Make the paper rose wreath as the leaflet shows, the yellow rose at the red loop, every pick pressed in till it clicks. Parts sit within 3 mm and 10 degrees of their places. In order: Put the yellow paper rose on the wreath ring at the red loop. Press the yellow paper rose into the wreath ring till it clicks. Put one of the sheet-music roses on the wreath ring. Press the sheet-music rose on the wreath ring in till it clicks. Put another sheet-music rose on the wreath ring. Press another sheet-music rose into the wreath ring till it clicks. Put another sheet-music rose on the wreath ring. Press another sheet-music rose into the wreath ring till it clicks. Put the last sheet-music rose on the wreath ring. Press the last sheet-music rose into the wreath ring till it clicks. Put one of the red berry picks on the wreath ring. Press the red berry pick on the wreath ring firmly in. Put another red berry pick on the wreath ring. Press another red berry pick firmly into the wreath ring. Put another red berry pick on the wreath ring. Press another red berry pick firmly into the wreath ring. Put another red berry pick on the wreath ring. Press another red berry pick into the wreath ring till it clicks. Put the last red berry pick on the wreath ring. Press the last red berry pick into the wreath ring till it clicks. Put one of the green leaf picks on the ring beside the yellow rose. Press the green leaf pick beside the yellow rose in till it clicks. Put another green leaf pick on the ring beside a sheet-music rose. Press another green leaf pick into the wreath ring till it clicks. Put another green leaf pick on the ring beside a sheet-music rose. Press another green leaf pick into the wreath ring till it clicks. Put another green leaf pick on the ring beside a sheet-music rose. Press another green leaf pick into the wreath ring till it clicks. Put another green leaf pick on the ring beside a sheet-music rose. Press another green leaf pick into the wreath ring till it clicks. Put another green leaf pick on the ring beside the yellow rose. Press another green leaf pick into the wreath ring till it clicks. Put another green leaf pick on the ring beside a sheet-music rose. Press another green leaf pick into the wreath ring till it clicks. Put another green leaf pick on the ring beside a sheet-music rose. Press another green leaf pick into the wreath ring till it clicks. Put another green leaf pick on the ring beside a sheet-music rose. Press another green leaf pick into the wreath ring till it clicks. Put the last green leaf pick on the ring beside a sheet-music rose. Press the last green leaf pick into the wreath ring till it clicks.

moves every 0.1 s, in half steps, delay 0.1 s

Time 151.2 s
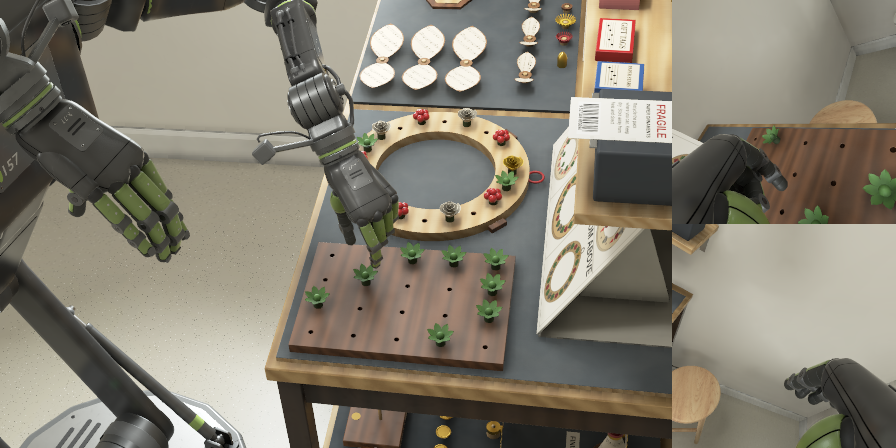C542 R430680451499600500590500457096t515488623i521606624m504606625r487607622l472604602e366683424 L482780540503600496444505583030t515484624i515422626m507456574r490460566l478461560e450724636

hold
L498518501
L497538502
L497548502
L498548501
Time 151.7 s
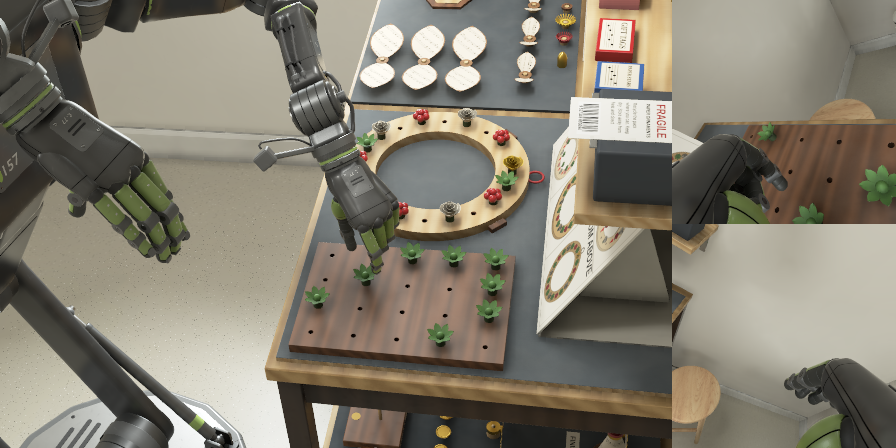C542 R430680451499600500590501457096t515488623i521606624m504606625r487607622l472604602e366683424 L482784540503600496445505583030t515484624i515422626m507456574r490460566l478461560e450725636

L498538501
L498526501
L497512500
hold
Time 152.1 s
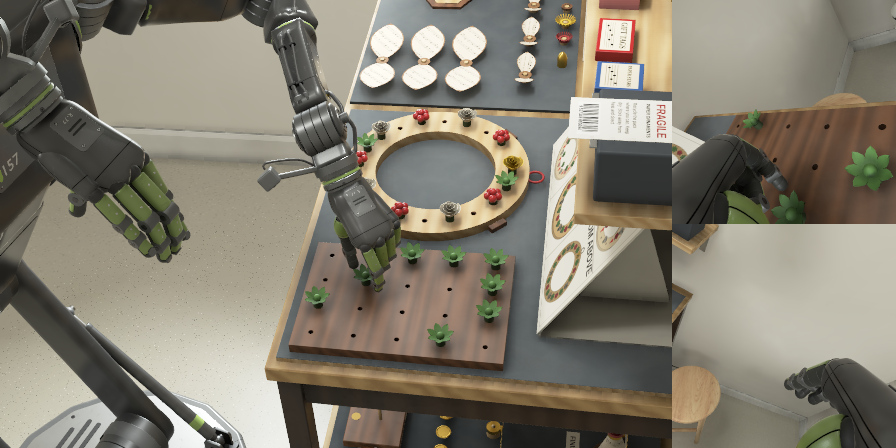C542 R431680451499600500590501457096t515488623i521606624m504606625r487607622l472604602e366683424 L482793540503600496445505583030t515484624i515422626m507456574r490460566l478461560e449729634

L498498501
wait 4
L500498503
hold
hold
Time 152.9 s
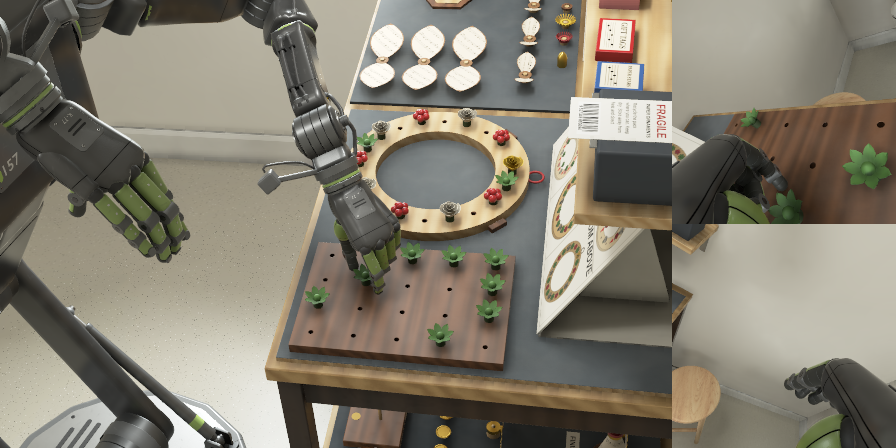C542 R430680451499600500590501457096t515488623i521606624m504606625r487607622l472604602e366683424 L482793540503600496445505583030t515484624i515422626m507456574r490460566l478461560e449730634

hold
Lt500489501i500512500
hold
Lt500489500i501513500
Lt500489500i500507500
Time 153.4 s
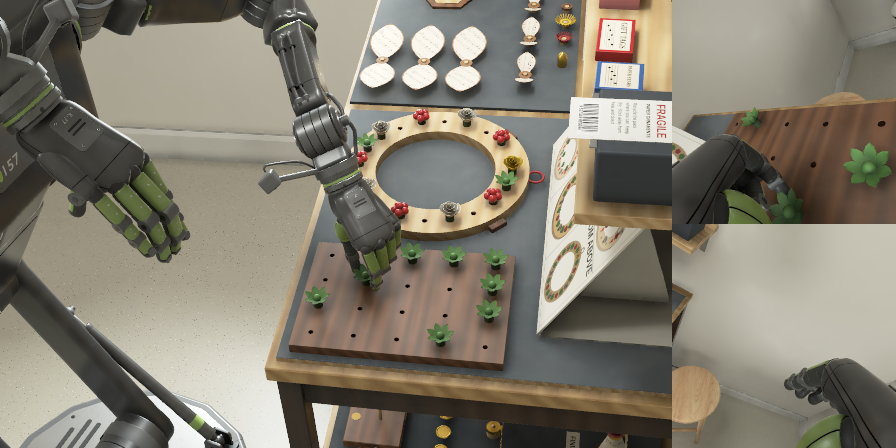C542 R430680451499600500590501457096t515488623i521606624m504606625r487607622l472604602e366683424 L482793540503600496445505583014t515474625i515433626m507456574r490460566l478461560e449730635

Lt500495500i501506500
Lt500496500i500505500
L498490501t500499499i500504499
L498474501t500494498i500508498m500500499r500500498l501500499
